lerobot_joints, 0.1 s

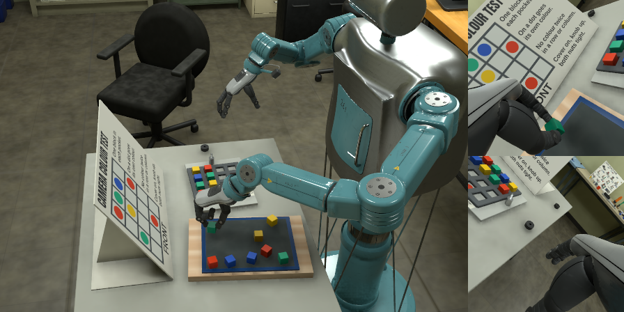R joints -3 52 11 144 44 -93 35, 353 -322 78, -11 0 -99, 99 0 -11, 96, tips 15 -12 123, 21 106 124, 4 106 125. L joints 86 42 -88 94 62 -52 32, 582 161 77, 0 0 -100, -89 46 0, 7, tips 15 -31 124, 15 -62 125, 7 -44 68. Torso joints 300. Base. Camera 837 1112 1024, -25 -76 -60, -95 30 2
{"right_j1.pos": -3.2, "right_j2.pos": 51.5, "right_j3.pos": 10.6, "right_j4.pos": 144.0, "right_j5.pos": 44.5, "right_j6.pos": -93.2, "right_j7.pos": 34.6, "right_grip.pos": 100, "right_thumb_x.pos": 15.0, "right_thumb_y.pos": -12.0, "right_thumb_z.pos": 123.1, "right_index_x.pos": 21.2, "right_index_y.pos": 105.7, "right_index_z.pos": 124.2, "right_middle_x.pos": 4.0, "right_middle_y.pos": 106.3, "right_middle_z.pos": 125.3, "left_j1.pos": 85.9, "left_j2.pos": 42.5, "left_j3.pos": -87.8, "left_j4.pos": 94.3, "left_j5.pos": 62.5, "left_j6.pos": -52.2, "left_j7.pos": 31.7, "left_grip.pos": 7, "left_thumb_x.pos": 15.2, "left_thumb_y.pos": -31.1, "left_thumb_z.pos": 123.8, "left_index_x.pos": 15.4, "left_index_y.pos": -61.6, "left_index_z.pos": 125.2, "left_middle_x.pos": 6.7, "left_middle_y.pos": -44.0, "left_middle_z.pos": 67.8, "t1.pos": 300.1, "forward.pos": 0.0, "left.pos": 0.0, "turn_left.pos": 0.0}

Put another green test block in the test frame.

{"right_j1.pos": -3.3, "right_j2.pos": 51.5, "right_j3.pos": 10.6, "right_j4.pos": 143.9, "right_j5.pos": 44.4, "right_j6.pos": -93.2, "right_j7.pos": 34.5, "right_grip.pos": 100, "right_thumb_x.pos": 15.0, "right_thumb_y.pos": -12.0, "right_thumb_z.pos": 123.1, "right_index_x.pos": 21.2, "right_index_y.pos": 105.6, "right_index_z.pos": 124.3, "right_middle_x.pos": 4.0, "right_middle_y.pos": 106.3, "right_middle_z.pos": 125.3, "left_j1.pos": 86.7, "left_j2.pos": 38.6, "left_j3.pos": -88.4, "left_j4.pos": 101.0, "left_j5.pos": 53.9, "left_j6.pos": -59.9, "left_j7.pos": 48.7, "left_grip.pos": 0, "left_thumb_x.pos": 16.2, "left_thumb_y.pos": -44.6, "left_thumb_z.pos": 119.5, "left_index_x.pos": 17.4, "left_index_y.pos": -48.1, "left_index_z.pos": 120.3, "left_middle_x.pos": 6.7, "left_middle_y.pos": -44.0, "left_middle_z.pos": 64.8, "t1.pos": 300.3, "forward.pos": 0.0, "left.pos": 0.2, "turn_left.pos": 0.0}
